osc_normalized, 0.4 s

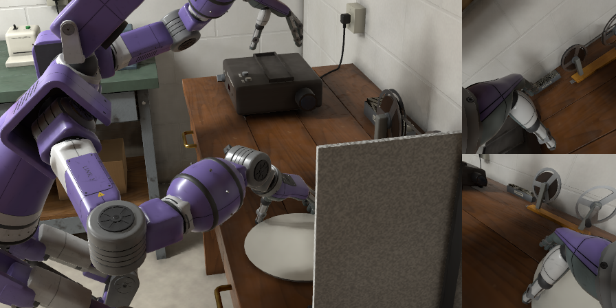R 523 -226 15, -2 30 -95, 97 24 6, 96, tips 15 -12 123, 21 106 124, 4 106 125, -12 106 122. L 593 155 270, 0 0 -100, -100 0 0, 96, tips 15 12 123, 21 -106 124, 4 -106 125, -13 -107 122. Camera 262 -1332 738, 12 88 -46, 99 -16 -4

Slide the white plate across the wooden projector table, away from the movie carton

[-0.001, -0.019, -0.001, 0.000, 0.000, 0.000, -1.00, 0.004, 0.021, 0.004, 0.000, 0.000, 0.000, 0.004, 0.013, -0.004, -0.005, 0.008, -0.004, 0.000, 0.001, 0.000, 0.000, 0.000, 0.000, -1.00, 0.000, 0.000, 0.000, 0.000, 0.000, 0.000, 0.000, 0.000, 0.000, 0.000, 0.000, 0.000]
